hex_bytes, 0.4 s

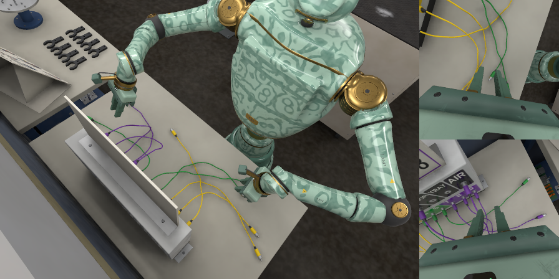R -265 770 535, -36 90 -23, -54 0 84, 25. L 188 850 297, -34 91 25, 60 0 80, 24. Base. Camera 982, 8 87 49, 100 -9 0

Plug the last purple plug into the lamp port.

6CEB3B7975A0803D26C69800800800800800800C74800800800
